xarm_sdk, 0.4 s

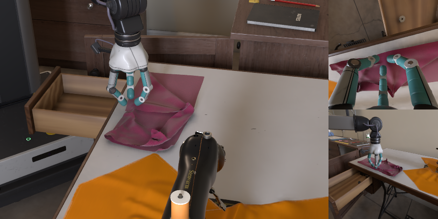R 929 17 791, 1 0 -100, 0 100 0, 21, tips 0 -19 147, 16 9 146, -16 9 147. Camera 1883 -502 1458, -71 46 -54, 54 84 0
arm.set_servo_cartesian([928.6, 17.4, 791.0, -179.9, 0.3, -179.9])
arm.set_gripper_position(128)
arm.move_thumb(0.0, -18.9, 146.6)
arm.move_index(16.1, 9.1, 146.1)
arm.move_middle(-16.3, 9.2, 146.6)

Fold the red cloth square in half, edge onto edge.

arm.set_servo_cartesian([928.7, 17.5, 781.0, -179.9, 0.3, -179.9])
arm.set_gripper_position(132)
arm.move_thumb(0.0, -19.1, 146.7)
arm.move_index(16.3, 9.4, 146.3)
arm.move_middle(-16.7, 9.4, 146.5)
